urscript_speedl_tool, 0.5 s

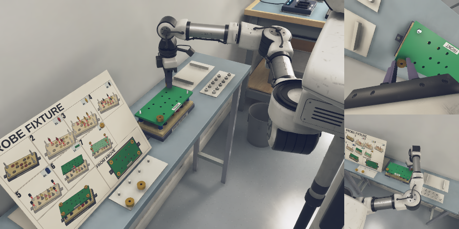R -21 618 1000, 0 100 0, 18 0 -98, 25. Base. Camera 710, -1 61 79, 100 1 0

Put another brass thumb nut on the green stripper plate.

speedl(in_tool([0.000, 0.000, 0.001, 0.00, -0.01, 1.62]), a=5)
rq_move(255)
set_base([0.000, 0.000, 0.000])
